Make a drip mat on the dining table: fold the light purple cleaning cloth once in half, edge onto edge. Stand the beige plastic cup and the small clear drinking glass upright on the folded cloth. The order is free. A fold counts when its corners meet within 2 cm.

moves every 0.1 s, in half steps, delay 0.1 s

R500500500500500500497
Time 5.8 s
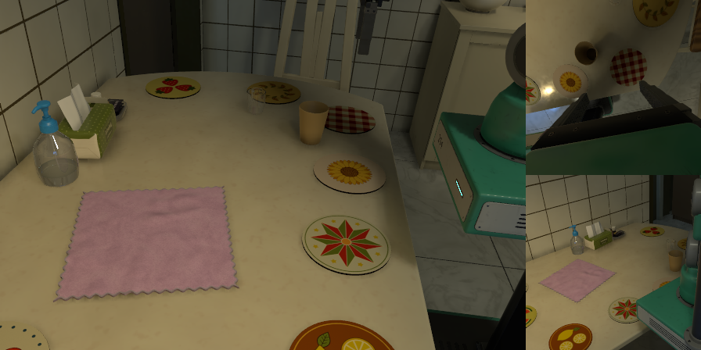C534 R563592533500600500511500599110e607488458

R489504489
R473510473500498500493
R452516451500496500500
R434522433500496500495
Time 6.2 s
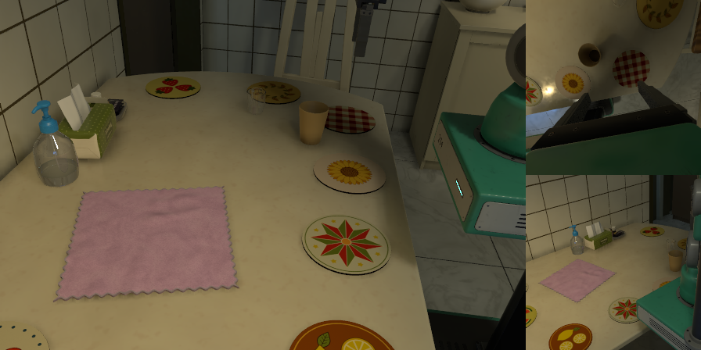C534 R560593529500600500510500599103e607488458

R425526424500496500500
R421528420500494500495
R421528422
R423528422498496502495
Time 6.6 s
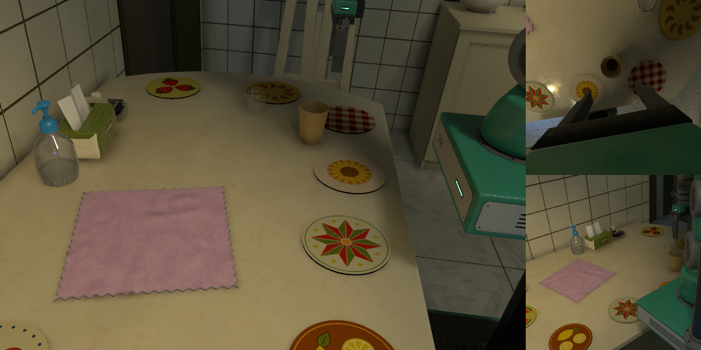C534 R544598514501600501507499600093e603489454

R423528420498494502500
R425528418498494502495
R424528416500494502500
R428528413500494502495
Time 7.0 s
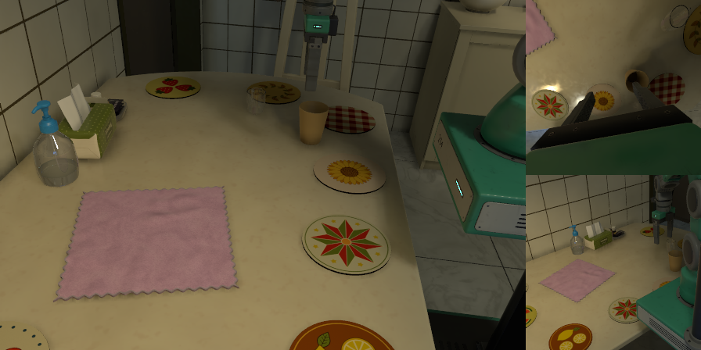C534 R528604498500600500504500600083e596490452

R434528413498494500500
R438530408498494500495
R443530406
R447530401498496502495
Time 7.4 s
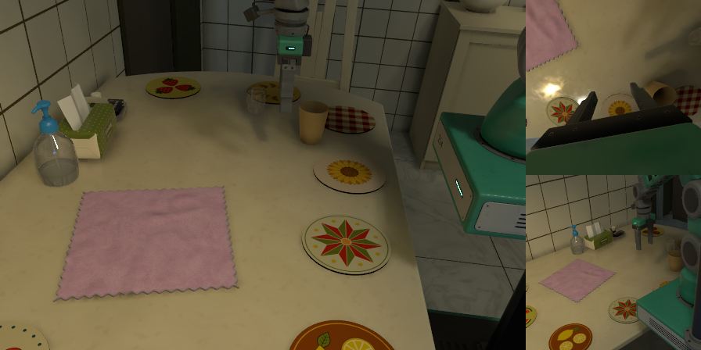C534 R514610480501600500500500600073e588493449

R451530401498494502500
R457532400498492502494
R463530399500494502500
R469530397500494502495
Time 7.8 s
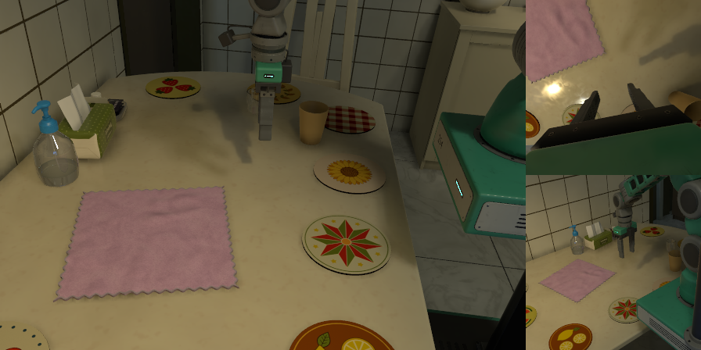C534 R504617459501600500496500600062e581497444

R470532395498494502500
R474532392498494500494
R482532391498494500500
R486530391498494500495
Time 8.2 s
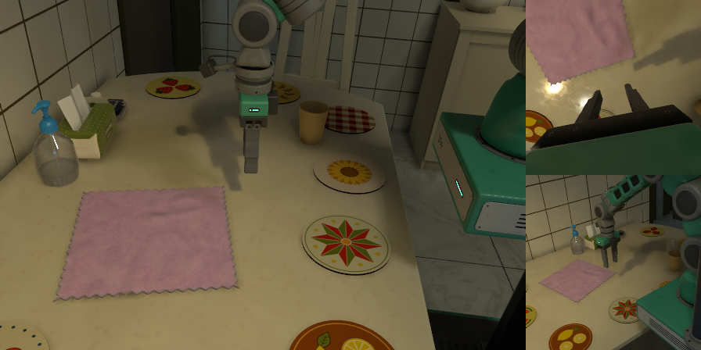C534 R498623437501600501492499600051e575501437

R490530392498494502500
R492530392498494502495
R494530392498494500500
R494530390500494500496
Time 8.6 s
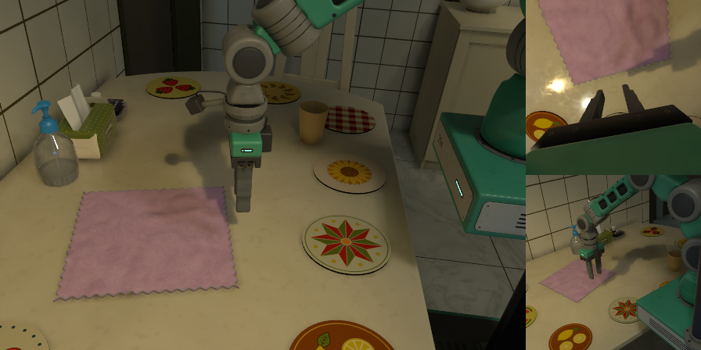C534 R496629415500600500488500599041e570505428

R495528398
R496524410498496502500
R497518434
R498510464498498500500
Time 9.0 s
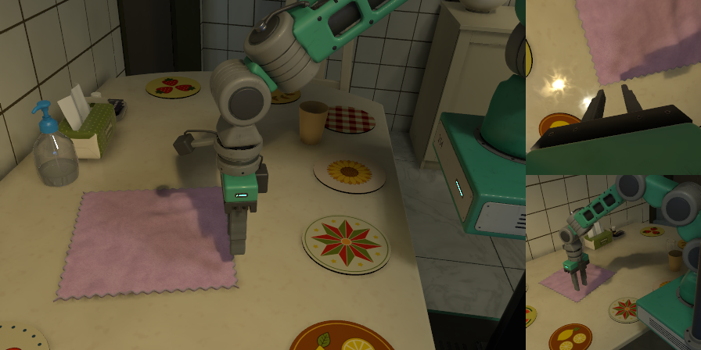C534 R495635395500600501484499599037e566511418

R500504486
R499500494
hold
hold
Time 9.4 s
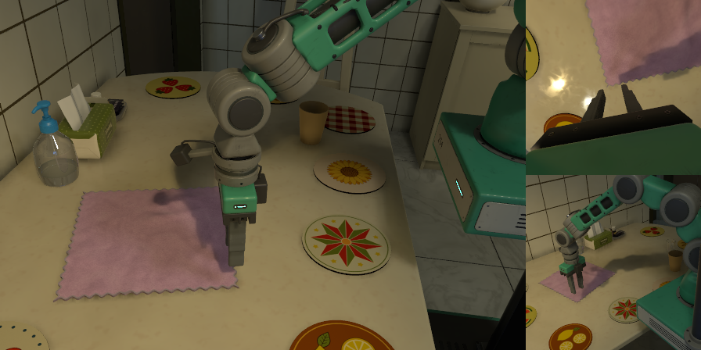C534 R494636391500600500484500599037e566513416

hold
R496528496
R491556491
R491568491
R491560495
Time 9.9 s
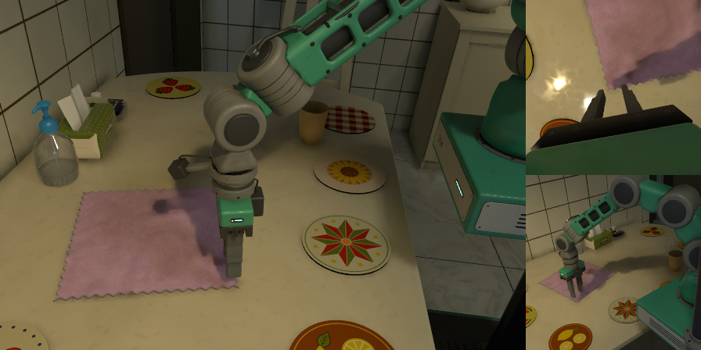C534 R493643390500600500484500599037e563517415

R496544498
R498530500
R498512500
R502510502500500500497
